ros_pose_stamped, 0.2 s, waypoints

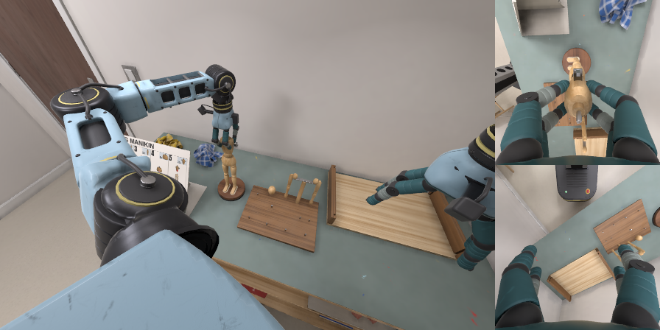R 412 7 435, 0 0 -100, 0 100 0, 112, tips 19 -66 131, 19 66 131, -19 66 131, -19 -66 131. L 373 526 287, 1 1 -100, 87 50 2, 21, tips 19 19 130, 19 -18 130, -19 -18 130, -19 19 130. Base. Head 52 46. Camera 104 66 711, 43 55 -72, 78 -62 0
right_pose: {position: {x: 0.4116, y: 0.0069, z: 0.4350}, orientation: {x: 0.000, y: -1.000, z: 0.001, w: 0.000}}
right_gripper: {position: 0.1117}
right_thumb: {thumb_x: 0.0186, thumb_y: -0.0658, thumb_z: 0.1312}
right_index: {index_x: 0.0186, index_y: 0.0657, index_z: 0.1312}
right_middle: {middle_x: -0.0186, middle_y: 0.0657, middle_z: 0.1312}
right_ring: {ring_x: -0.0186, ring_y: -0.0657, ring_z: 0.1312}
left_pose: {position: {x: 0.3727, y: 0.5257, z: 0.2866}, orientation: {x: 0.499, y: 0.866, z: 0.007, w: 0.003}}
left_gripper: {position: 0.0208}
left_thumb: {thumb_x: 0.0189, thumb_y: 0.0189, thumb_z: 0.1299}
left_index: {index_x: 0.0186, index_y: -0.0181, index_z: 0.1302}
left_middle: {middle_x: -0.0186, middle_y: -0.0179, middle_z: 0.1301}
left_ring: {ring_x: -0.0186, ring_y: 0.0188, ring_z: 0.1300}
base: {forward: 0.0000, left: 0.0000, turn_left: 0.000}
head: {pan: 0.900, tilt: 0.798}

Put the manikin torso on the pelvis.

right_pose: {position: {x: 0.4117, y: 0.0064, z: 0.4346}, orientation: {x: 0.000, y: -1.000, z: 0.001, w: 0.000}}
left_pose: {position: {x: 0.3728, y: 0.5258, z: 0.2859}, orientation: {x: 0.499, y: 0.866, z: 0.007, w: 0.003}}
left_gripper: {position: 0.0259}
left_thumb: {thumb_x: 0.0192, thumb_y: 0.0221, thumb_z: 0.1299}
left_index: {index_x: 0.0186, index_y: -0.0217, index_z: 0.1302}
left_middle: {middle_x: -0.0186, middle_y: -0.0213, middle_z: 0.1302}
left_ring: {ring_x: -0.0186, ring_y: 0.0222, ring_z: 0.1301}
base: {forward: 0.0000, left: 0.0002, turn_left: 0.000}
head: {pan: 0.887, tilt: 0.799}
